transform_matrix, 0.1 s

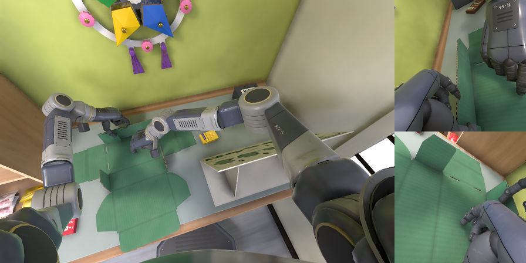R 447 180 865, 0 1 -100, 11 99 1, 49, tips 15 4 124, 15 91 125, 6 44 74, -10 40 66, -21 39 59. L 540 280 912, -9 -6 -99, -55 84 0, 31, tips 19 -16 125, 15 -80 126, 6 -44 69, -10 -40 61, -21 -40 55. Base. Head -6 57. Camera 99 -7 1538, 54 -5 -84, -10 -99 0
right matrix: -0.994 0.111 0.001 0.447 0.111 0.994 0.005 0.180 -0.001 0.005 -1.000 0.865; gripper: 0.049; thumb: 0.015 0.004 0.124; index: 0.015 0.091 0.125; middle: 0.006 0.044 0.074; ring: -0.010 0.040 0.066; little: -0.021 0.039 0.059
left matrix: -0.831 -0.550 -0.086 0.540 -0.547 0.835 -0.060 0.280 0.105 -0.003 -0.994 0.912; gripper: 0.031; thumb: 0.019 -0.016 0.125; index: 0.015 -0.080 0.126; middle: 0.006 -0.044 0.069; ring: -0.010 -0.040 0.061; little: -0.021 -0.040 0.055
base: 0.000 0.000 0.000
head: -0.100 0.999

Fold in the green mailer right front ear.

right matrix: -0.994 0.112 0.000 0.445 0.112 0.994 -0.008 0.175 -0.001 -0.008 -1.000 0.847; gripper: 0.051; thumb: 0.018 0.002 0.124; index: 0.014 0.093 0.126
left matrix: -0.752 -0.655 -0.069 0.533 -0.653 0.755 -0.059 0.289 0.091 0.001 -0.996 0.912; gripper: 0.039; thumb: 0.015 -0.009 0.125; index: 0.015 -0.085 0.126; middle: 0.006 -0.044 0.066; ring: -0.010 -0.040 0.058; little: -0.021 -0.040 0.053
base: 0.000 0.000 0.001
